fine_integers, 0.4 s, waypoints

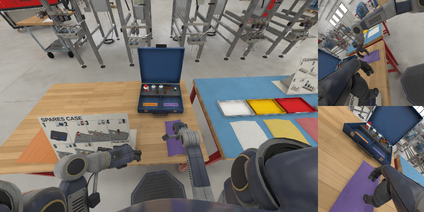R 366 -157 45, 0 0 -100, 100 -8 0, 46, tips 15 16 124, 24 78 125, 6 77 126, -10 40 66, -21 39 59. L 221 102 147, 3 -8 -100, -33 94 -9, 44, tips 14 -17 124, 24 -76 125, 6 -76 125, -10 -40 66, -22 -39 60. Base. Head -8 52. Camera 105 -10 690, 61 -9 -79, -14 -99 0
36580,-15687,4519,-23099,-21254,-66,4614,1458,1636,12448,2363,7756,12517,642,7744,12553,-978,4007,6581,-2116,3897,5931,22060,10223,14669,-5309,30765,-1350,4414,1446,-1724,12439,2364,-7636,12531,646,-7641,12498,-1004,-3988,6605,-2169,-3921,5987,0,0,0,-1391,9067

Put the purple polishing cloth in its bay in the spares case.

36688,-15359,1528,-23231,-21189,47,4626,1465,1623,12449,2361,7762,12514,639,7750,12550,-986,4032,6539,-2090,3888,5911,22061,10241,14664,-5317,30764,-1349,4429,1455,-1709,12440,2360,-7642,12529,642,-7647,12495,-1009,-3981,6608,-2145,-3905,5935,0,-3,-3,-1408,9060
